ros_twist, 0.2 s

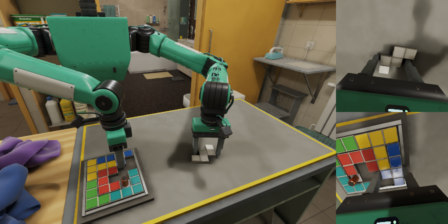R 604 38 43, 0 0 -100, -100 -4 0, 54. L 657 322 32, 0 0 -100, -35 -94 0, 68. Camera 1032 50 427, -83 29 -48, 33 95 1

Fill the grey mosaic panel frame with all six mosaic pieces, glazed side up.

right_twist: {linear: {x: 0.000, y: 0.000, z: 0.000}, angular: {x: 0.00, y: 0.00, z: 0.00}}
right_gripper: {position: 0.044}
left_twist: {linear: {x: 0.000, y: 0.000, z: 0.000}, angular: {x: 0.00, y: 0.00, z: 0.00}}
left_gripper: {position: 0.068}
